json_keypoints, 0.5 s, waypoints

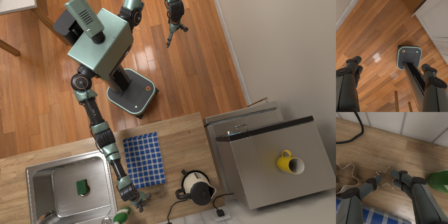R 692 -647 36, 45 -27 -85, -44 -90 5, 21, tips 0 -31 145, 12 5 146, -12 9 147. L 314 325 173, 0 0 -100, 0 -100 0, 126, tips 0 75 145, 12 -74 147, -12 -74 147. Camera 627 -266 1225, -9 14 -99, 85 52 0
{"right": {"points": [638.0, -614.7, 138.5, 701.1, -628.8, 35.3, 683.2, -665.6, 37.5], "thumb": [0.0, -31.0, 145.3], "index": [11.5, 5.2, 146.3], "middle": [-11.5, 9.1, 146.9]}, "left": {"points": [314.1, 325.1, 292.8, 313.9, 252.2, 172.7, 313.9, 398.3, 172.9], "thumb": [0.0, 75.1, 145.4], "index": [11.5, -74.1, 146.5], "middle": [-11.5, -74.1, 146.5]}}

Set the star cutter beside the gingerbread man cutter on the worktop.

{"right": {"points": [638.7, -618.4, 127.2, 697.8, -639.0, 23.9, 686.0, -662.4, 25.2], "thumb": [0.0, -28.3, 144.1], "index": [11.5, 2.9, 145.1], "middle": [-11.5, 6.9, 145.4]}, "left": {"points": [314.1, 325.4, 292.7, 313.9, 252.4, 172.7, 313.9, 398.5, 172.7]}}
